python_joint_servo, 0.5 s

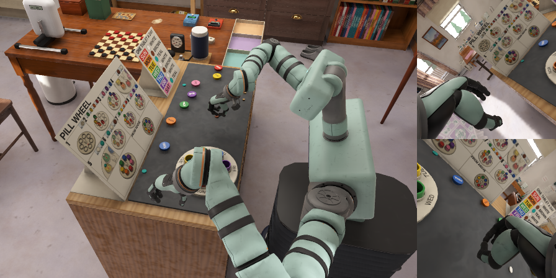R joints 94 75 -56 134 112 -122 130, 485 -190 70, -7 -3 -100, 98 -20 -6, 0, tips 15 32 91, 16 44 92, 5 36 62. L joints 105 99 -52 116 124 -99 73, 510 299 210, 0 0 -100, -100 7 0, 45, tips 13 -11 105, 18 -69 106, 3 -68 105. Torso joints 113. Camera 325 713 881, 15 -68 -72, -98 -22 1
right.servo_j([1.647, 1.305, -0.970, 2.334, 1.956, -2.126, 2.275])
right.gripper.move(0.000)
right.move_thumb(0.015, 0.032, 0.091)
right.move_index(0.016, 0.044, 0.092)
right.move_middle(0.005, 0.036, 0.062)
left.servo_j([1.834, 1.731, -0.914, 2.030, 2.170, -1.727, 1.279])
left.gripper.move(0.045)
left.move_thumb(0.013, -0.011, 0.105)
left.move_index(0.018, -0.069, 0.106)
left.move_middle(0.003, -0.068, 0.105)
torso.move(0.113)

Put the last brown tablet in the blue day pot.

right.servo_j([1.433, 1.456, -0.800, 2.352, 1.776, -1.903, 1.958])
right.gripper.move(0.012)
right.move_thumb(0.015, 0.022, 0.091)
right.move_index(0.014, 0.056, 0.092)
left.gripper.move(0.046)
left.move_thumb(0.013, -0.010, 0.105)
left.move_middle(0.003, -0.069, 0.106)
